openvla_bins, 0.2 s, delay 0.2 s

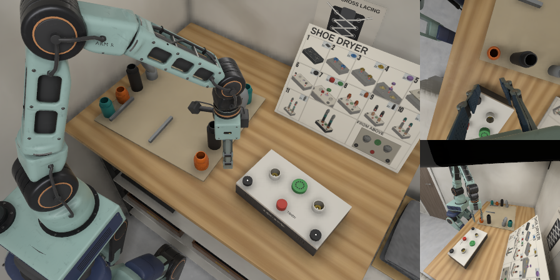R 48 36 997, 5 59 80, 1 -80 59, 55. Base. Camera 1746, -4 -59 -81

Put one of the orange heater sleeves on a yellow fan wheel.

108 126 141 129 127 128 101 128 128 128
